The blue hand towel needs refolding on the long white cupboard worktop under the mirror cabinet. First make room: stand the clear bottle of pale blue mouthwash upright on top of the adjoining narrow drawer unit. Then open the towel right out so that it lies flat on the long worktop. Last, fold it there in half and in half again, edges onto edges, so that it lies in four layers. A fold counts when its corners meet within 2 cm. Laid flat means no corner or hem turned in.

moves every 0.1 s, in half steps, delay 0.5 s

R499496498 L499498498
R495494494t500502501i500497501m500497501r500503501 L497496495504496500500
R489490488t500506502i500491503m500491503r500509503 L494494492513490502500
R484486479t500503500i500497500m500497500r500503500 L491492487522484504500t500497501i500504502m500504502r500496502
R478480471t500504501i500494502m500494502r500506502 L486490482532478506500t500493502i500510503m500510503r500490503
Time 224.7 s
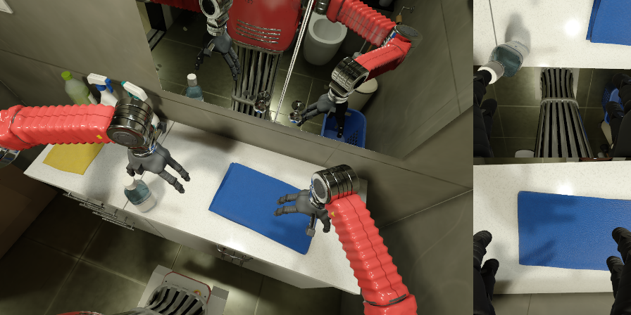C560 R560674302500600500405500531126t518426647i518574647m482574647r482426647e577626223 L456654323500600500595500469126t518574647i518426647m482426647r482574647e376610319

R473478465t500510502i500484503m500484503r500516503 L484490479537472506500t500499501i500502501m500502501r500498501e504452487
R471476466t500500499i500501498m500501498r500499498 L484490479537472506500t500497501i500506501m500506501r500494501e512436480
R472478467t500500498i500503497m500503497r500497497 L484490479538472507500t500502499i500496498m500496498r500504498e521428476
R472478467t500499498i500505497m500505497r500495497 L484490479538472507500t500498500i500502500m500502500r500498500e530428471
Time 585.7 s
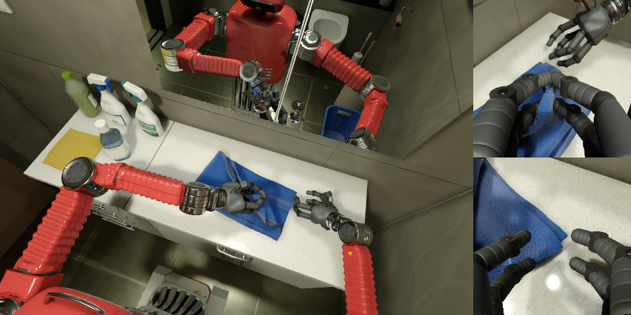C560 R575716329460564566591517538038t518472646i518526645m482525645r482475645e583686210 L529685320580556522527500404000t518504647i518494648m482491648r482507648e403664324

R495502487497492508500t500504499i500496499m500496499r500504499
Rt500510497i500486496m500486496r500514496
R498498496498500501500t500501500i500499500m500500501r500501500
Rt500498501m500502501
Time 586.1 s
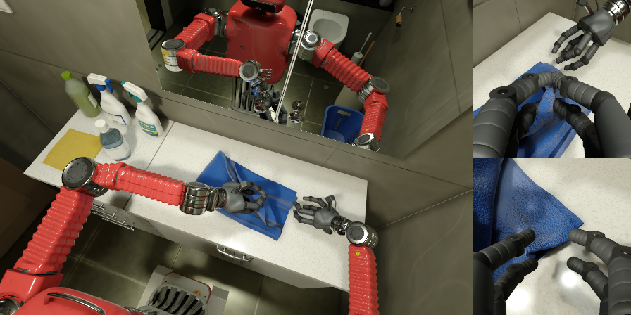C560 R574718324447562557584529546034t518475647i518525646m482524646r482476647e583688211 L529685320580556522527500404000t519504647i518494648m482491648r482507648e403664324

R499496498m500506502
hold
Rt500498500i500502500m500502500r500497500
R499496498503500496500
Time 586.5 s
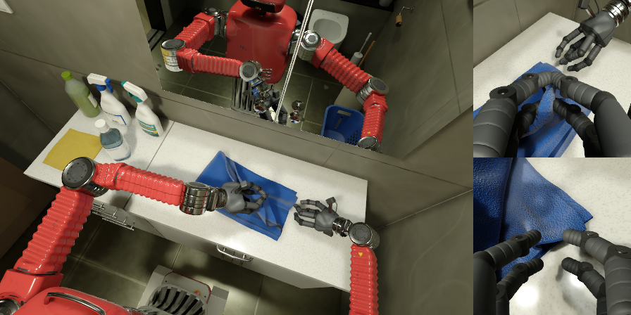C560 R573719322441560554580534549017t518483645i518516645m482516645r482485645e583689211 L529685320580556522527500404000t518504647i518494648m482491648r482507648e403664324

R498496496505500493500i500502500m500502500r500498500
R498496496509500486500t500497500i500503500m500504500r500497500
R500496496511500483500t500498500m500502500
R498496496511500483500t500495500i500505500m500505500r500495500
R497498495510500481500t500498500i500502500m500502500r500498500
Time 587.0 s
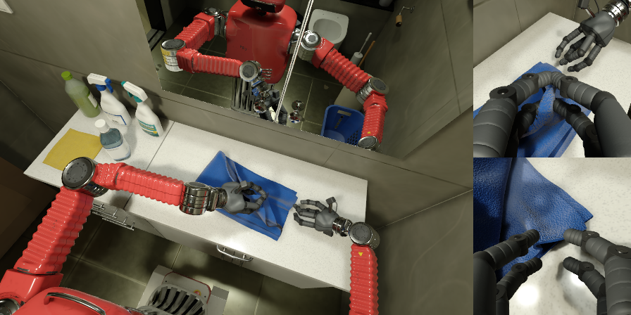C560 R573719321441561554580535549025t518479647i518520646m482520646r482480646e583689212 L529685320580556522527500404000t518504647i518494648m482491648r482507648e403664324

R497498495510500481500t500496500i500505500m500505500r500496500
R495498496511500483500t500498500i500502500m500502500r500498500
R496496497511500483500t500495500i500505500m500505500r500495500
R492496497511498486500t500498500i500502500m500502500r500498500
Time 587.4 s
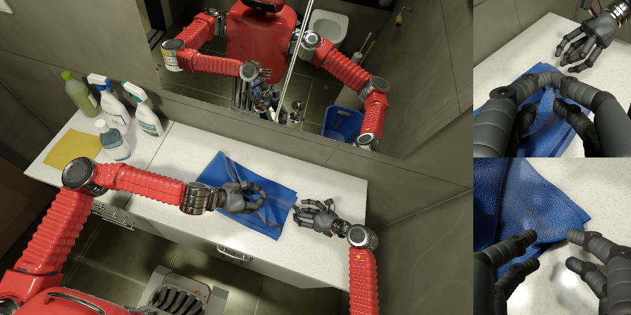C560 R573718321446562557583525551031t518476647i518523646m482524646r482477646e583688208 L529685320580556522527500404000t518504647i518494648m482491648r482507648e403664324

R485498501506500490500t500496500i500504500m500504500r500495500
R478502505i500503500m500503500
R471502508
R469502509
